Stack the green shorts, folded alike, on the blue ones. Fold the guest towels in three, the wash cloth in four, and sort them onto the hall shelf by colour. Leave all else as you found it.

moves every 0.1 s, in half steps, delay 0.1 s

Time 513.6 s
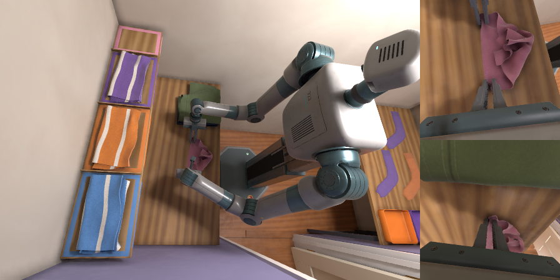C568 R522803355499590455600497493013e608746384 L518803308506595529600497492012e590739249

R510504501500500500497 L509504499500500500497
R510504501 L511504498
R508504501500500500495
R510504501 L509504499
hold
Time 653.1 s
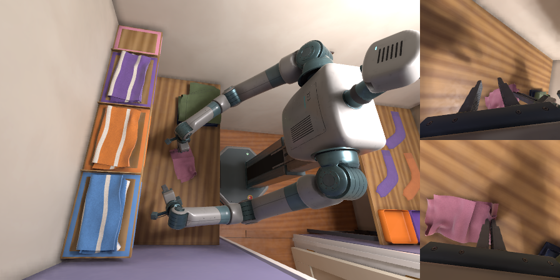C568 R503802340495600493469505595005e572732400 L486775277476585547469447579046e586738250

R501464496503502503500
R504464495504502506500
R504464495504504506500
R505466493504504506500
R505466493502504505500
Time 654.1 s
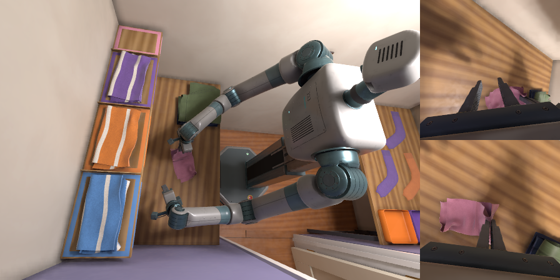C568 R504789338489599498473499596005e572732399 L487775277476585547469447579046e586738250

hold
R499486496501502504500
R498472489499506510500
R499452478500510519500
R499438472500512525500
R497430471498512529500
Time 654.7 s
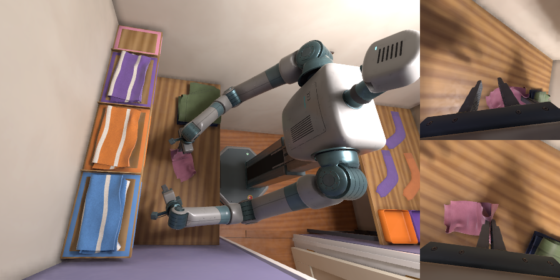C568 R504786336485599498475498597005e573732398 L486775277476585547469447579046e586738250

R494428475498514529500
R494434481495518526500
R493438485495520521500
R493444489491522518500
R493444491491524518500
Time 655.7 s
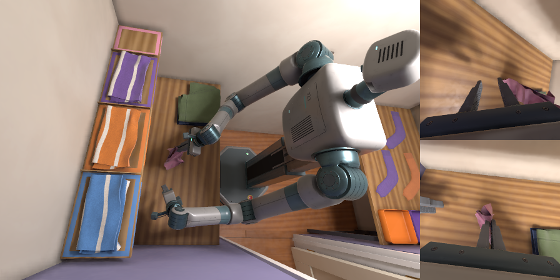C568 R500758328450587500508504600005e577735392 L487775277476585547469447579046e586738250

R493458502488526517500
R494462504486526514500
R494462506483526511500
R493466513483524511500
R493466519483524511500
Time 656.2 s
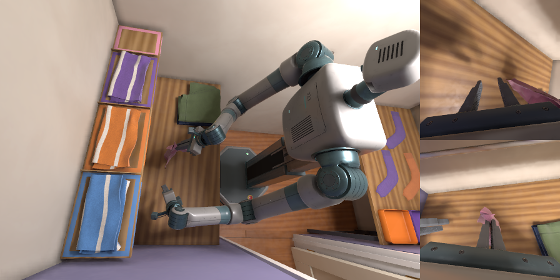C568 R498749328441581502526516595005e580736387 L487775277476585547469447579046e586738250

R494468523483524511500
R493468525481524510500
R493470527481526510500e512506502
R493472532481526510500
R494472534483526511500
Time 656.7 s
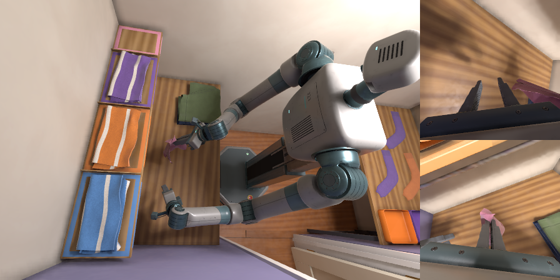C568 R496742332435576503542532585005e583738386 L487775277476585547469447579046e586738250

R494472536483524511500
R494472536481524510500
R494472536481524510500
R493472538480524510500
R492472542480522510500
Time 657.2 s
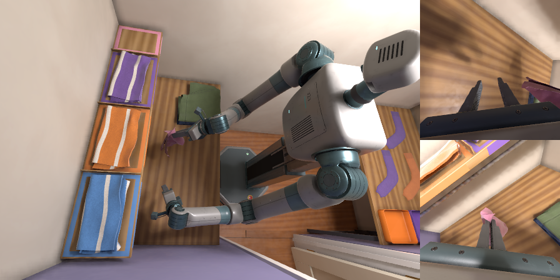C568 R494736340431572506554547570005e587740386 L487775277476585547469447579046e586738250

R490474547478522509500
R490476554478522509500e511506512
R489476560478522509500e509506516
R490476564478522509500e509506516
R491478567478522509500e512504513
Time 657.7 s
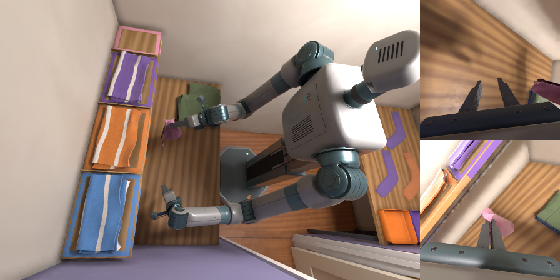C568 R491731351427568506561561551005e590741387 L487775277476585547469447579046e586738250

R492478569478522507500e514504514
R494478572480524508500e512504515
R493478574480522508500
R494482566483518507500
R495486551485514505500
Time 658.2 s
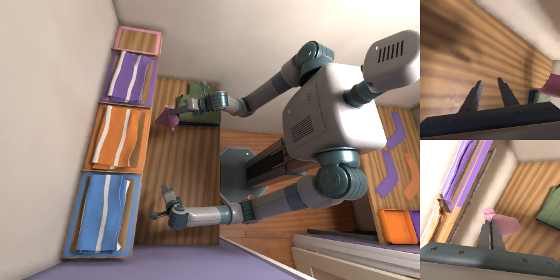C568 R489726366424565507564572529005e593742390 L487775277476585547469447579046e586738250

R498492531
R502496513497506503500
hold
hold
R502498501
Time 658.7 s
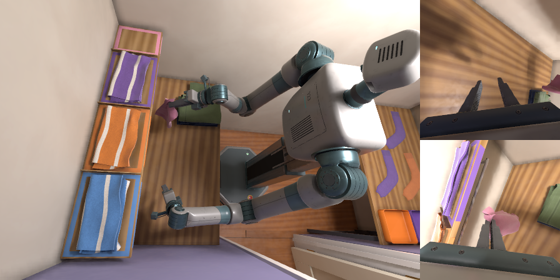C568 R488724373423563508563575520005e594743391 L487775277476585547469447579046e586738250

hold
hold
hold
hold
hold
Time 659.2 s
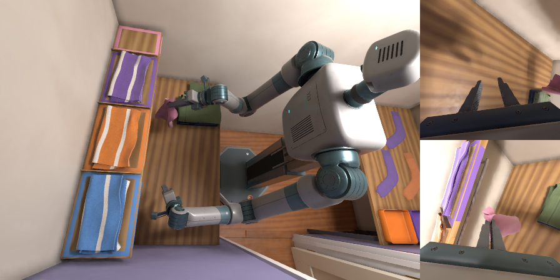C568 R488724373423563509563575519005e594743391 L487775277476585547469447579046e586738250

hold
hold
hold
hold
hold
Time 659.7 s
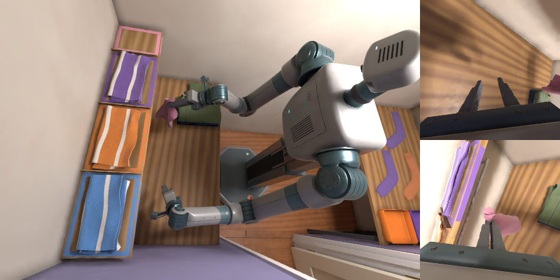C568 R488724373423563509563575520005e594743391 L487775277476585547469447579046e586738250

R500494513497500501500
R497490527497502503500
R495484545494504504500e492496529
R493480555494504504500
R491474562492506506500
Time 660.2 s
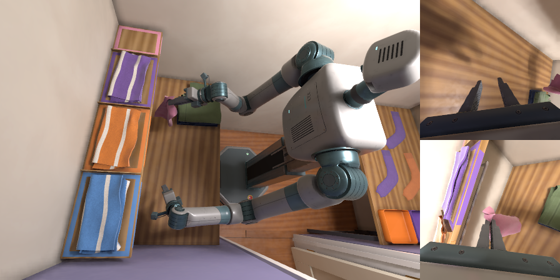C568 R487723377422562508563576518005e594742394 L487775277476585547469447579046e586738250

R490472564492506506500
R491472562492506506500
R491472562494506506500
R491472561494506506500e490492535
R491470562494506506500
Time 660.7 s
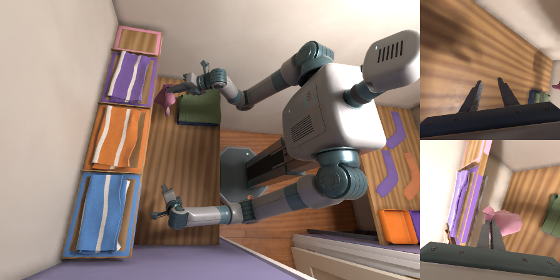C568 R484718391420560508560579510005e592741401 L487775277476585547469447579046e586738250

R493470563494506506500
R496470560492506506500
R496470558492506506500
R495468556494506506500
R495466556495504507500e489488536
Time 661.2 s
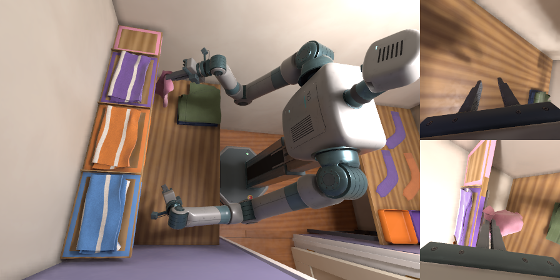C568 R482711404418557508557582503005e590739408 L487775277476585547469447579046e586738250

R496464558497504508500
R500462561500502506500
R500458559500502506500
R501456558500500506500
R500454555500500506500
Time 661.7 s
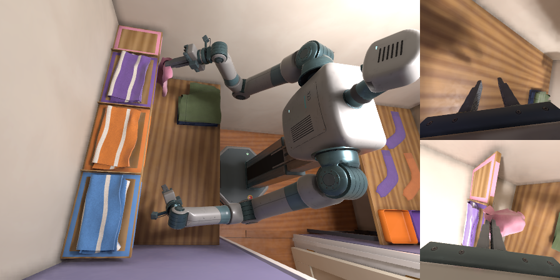C568 R481703418416553509553585500005e587737416 L487775277476585547469447579046e586738250

R500454555500500506500
R500454553498502506500
R500454555498502506500
R498454554500500506500
R498456554500500506500e487476542
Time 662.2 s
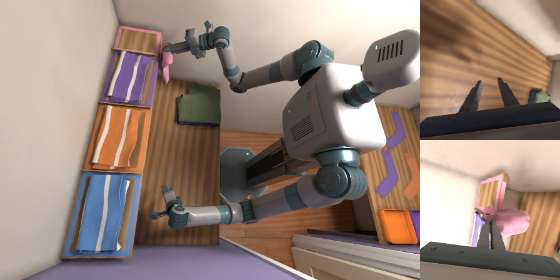C568 R481693430413549508550587499005e584732425 L487775277476585547469447579046e586738250

R496456554500502506500
R493454557
R489454560501502504500
R483460553501502503500
R478466543501502503500
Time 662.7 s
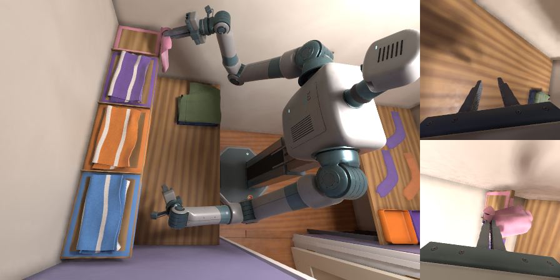C568 R479685442412546509547589499005e580726434 L487775277476585547469447579046e586738250

R465472526
R455478514
R452486504
R459492502
R477494500
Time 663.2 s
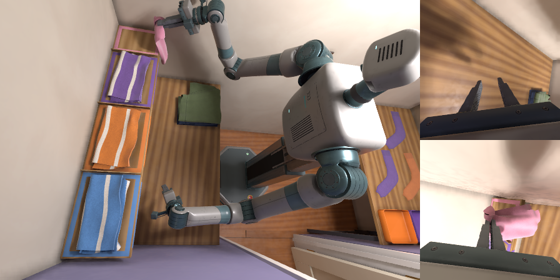C568 R470678450412546510546589499005e573720437 L487775277476585547469447579046e586738250

R492496499
hold
hold
hold
hold
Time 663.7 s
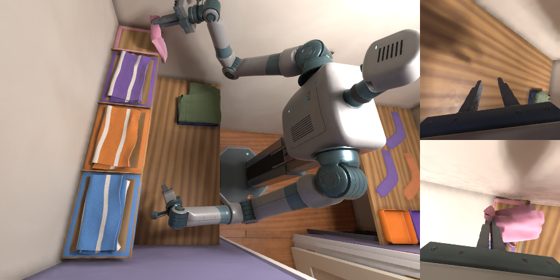C568 R467678450411545510546589499005e571719437 L487775277476585547469447579046e586738250

R504498495
hold
hold
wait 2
R496496499
R487496500
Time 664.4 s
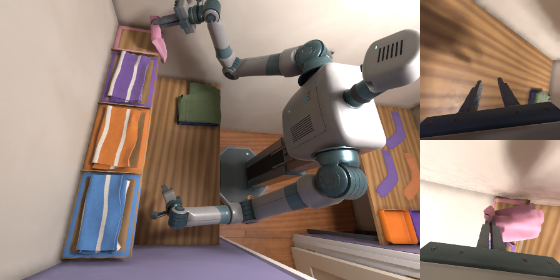C568 R467678449411545510546589499005e571719436 L487775277476585547469447579046e586738250

R477496498
R471498498
R466496499
R465494498
R465492498500500500500
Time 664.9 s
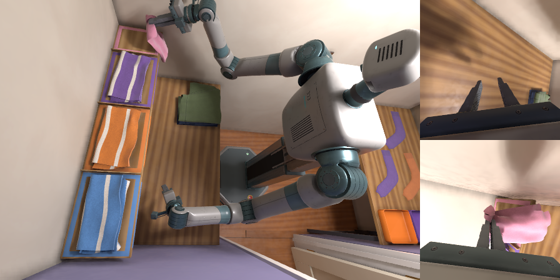C568 R461678449412546510546589499005e568718435 L487775277476585547469447579046e586738250

R465494498
R466496501501502498500e477482498
R466498499
R466496499
R465496498
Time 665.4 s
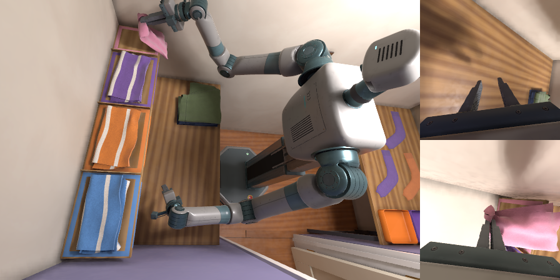C568 R453678449412547510547588499005e563714434 L487775277476585547469447579046e586738250

R466498499500500500500
R466498501
R466498501501500498500
R464498500
R466496499499500497500
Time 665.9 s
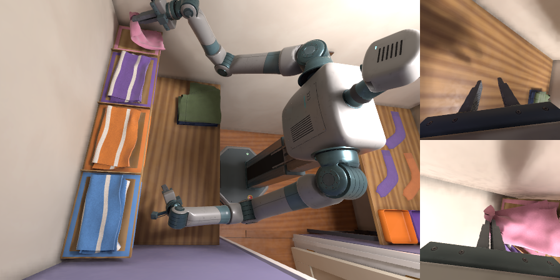C568 R445678450412547511547588499005e558710433 L487775277476585547469447579046e586738250

R467498497
R468498499
R468500499501500498500
R472498501
R478498501
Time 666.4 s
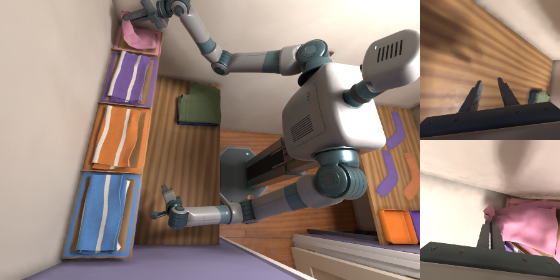C568 R435678450413549510549587499005e553705431 L487775277476585547469447579046e586738250

hold
R498496499
hold
hold
hold
R501502498499500497500
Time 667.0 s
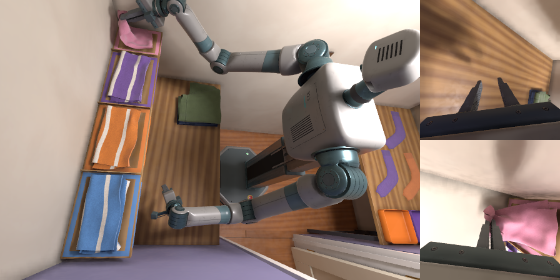C568 R432678450414549510550587499005e551704431 L487775277476585547469447579046e586738250

R500508500500500494500
R500514500500500489500
R502520501500500487500
R506520502499500485500
R510518501502502484500
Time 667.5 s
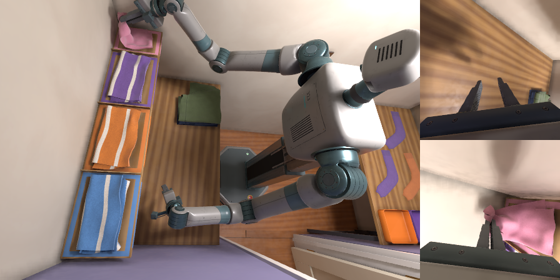C568 R432681450417554510554584499005e550702431 L487775277476585547469447579046e586738250

R518516502502502484500
R525514502502502484500
R528514504501502485500
R531510502500502487500
R531510502501500490500
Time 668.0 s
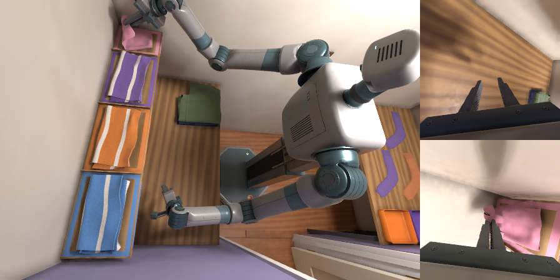C568 R436685451425565512565576499005e548700432 L487775277476585547469447579046e586738250

R533508503501500490500e505498515
R532510505501500490500
R534508506501500490500
R533508503503500491500
R531508502503500492500
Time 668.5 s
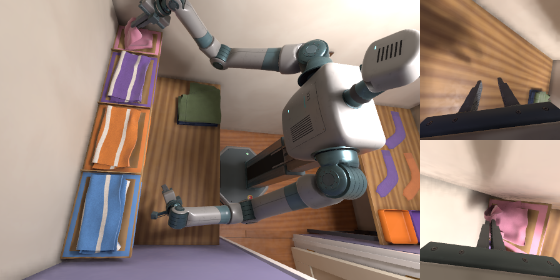C568 R442688452429569513570571500005e550700435 L487775277476585547469447579046e586738250

R531508502503500492500
R531508502502500494500
R531508502502500494500
R528508504502500494500
R524506504502500494500
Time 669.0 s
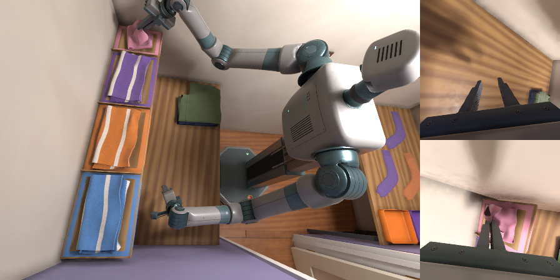C568 R449690453433573514574567501005e553702437 L487775277476585547469447579046e586738250

R520504503
R513502500501500496500
hold
hold
hold
